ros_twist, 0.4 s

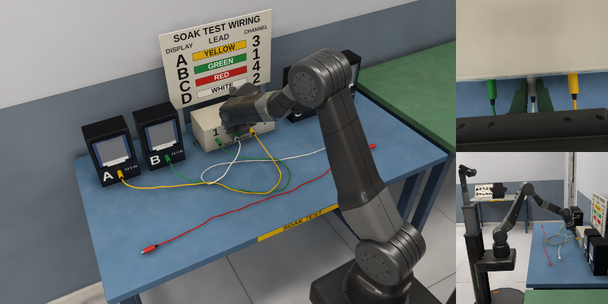R 697 59 53, 42 -2 -91, -5 -100 0, 13. Base. Camera -248 545 881, 69 -33 -65, -47 -88 -5

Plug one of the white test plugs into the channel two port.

twist: {linear: {x: 0.000, y: 0.000, z: 0.000}, angular: {x: 0.00, y: 0.00, z: 0.00}}
gripper: {position: 0.030}
cmd_vel: {linear: {x: 0.000, y: 0.000}, angular: {z: 0.000}}
